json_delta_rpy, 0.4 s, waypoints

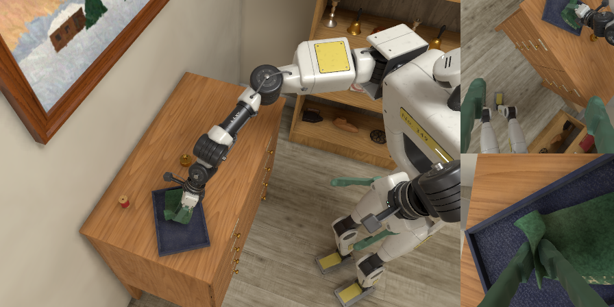R 819 -256 51, 46 2 -89, -42 -87 -24, 4. L 513 140 536, 18 -42 -89, -9 -91 41, 124. Camera 894 368 1242, -24 -54 -81, -91 41 0

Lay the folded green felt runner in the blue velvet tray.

{"right": {"position": {"x": 4.7, "y": 32.7, "z": -12.0}, "rotation": {"roll": -2.1, "pitch": 0.7, "yaw": 8.9}, "grip": 0.00}, "left": {"position": {"x": 0.1, "y": 0.0, "z": -0.1}}}
